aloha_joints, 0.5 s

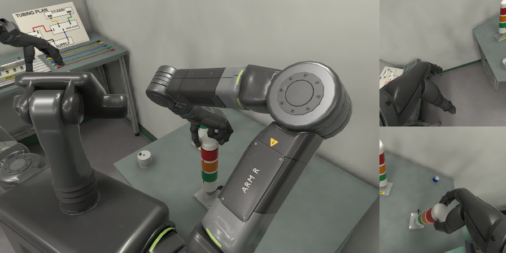R joints 149 18 -107 116 108 -98 131, 379 -78 248, 0 0 -100, 70 -72 0, 48, tips 15 14 124, 24 77 126, 7 76 126, -10 43 56, -22 42 51. L joints 98 83 -29 97 89 -116 11, 337 501 359, 0 0 -100, -100 0 0, 96, tips 15 12 123, 21 -106 124, 4 -106 125, -13 -107 122, -28 -104 102. Torso joints 215. Base. Camera -108 -324 732, 66 42 -62, 50 -86 -5
[1.717, 1.449, -0.515, 1.687, 1.548, -2.017, 0.195, 1.00, 0.015, 0.012, 0.123, 0.021, -0.106, 0.124, 0.004, -0.106, 0.125, -0.013, -0.107, 0.122, -0.028, -0.104, 0.102, 2.592, 0.313, -1.875, 2.019, 1.888, -1.706, 2.283, 0.50, 0.015, 0.014, 0.124, 0.024, 0.077, 0.126, 0.007, 0.076, 0.126, -0.010, 0.043, 0.056, -0.022, 0.042, 0.051, 0.215, 0.000, 0.000, 0.000]

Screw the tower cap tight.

[1.715, 1.450, -0.514, 1.685, 1.548, -2.016, 0.192, 1.00, 0.015, 0.012, 0.123, 0.021, -0.106, 0.124, 0.004, -0.106, 0.125, -0.013, -0.107, 0.122, -0.028, -0.104, 0.102, 2.437, 0.729, -1.703, 2.238, 1.630, -1.278, 1.238, 0.70, 0.015, 0.006, 0.125, 0.024, 0.088, 0.126, 0.007, 0.088, 0.125, -0.010, 0.041, 0.063, -0.021, 0.040, 0.057, 0.215, 0.000, 0.000, 0.000]
